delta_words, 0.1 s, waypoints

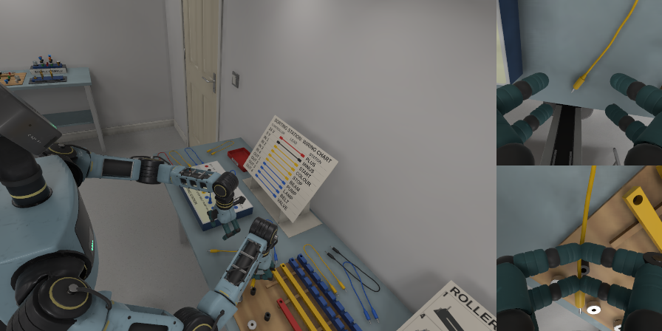R 98 805 500, 0 100 0, 97 0 -25, 0, tips 19 -4 109, 19 7 110, -19 6 108, -19 -6 108. L -24 762 645, 0 100 0, 63 0 -78, 57, tips 19 37 119, 19 -36 119, -19 -36 119, -19 36 119. Base. Camera 862, 5 58 81, 100 -9 0

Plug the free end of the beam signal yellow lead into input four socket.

R right 1t500508494i500488490m500491492r500509492 L down 7 near 3 cw 3 tipright 2 close 23t500488491i500512491m500512491r500488491 B500500500
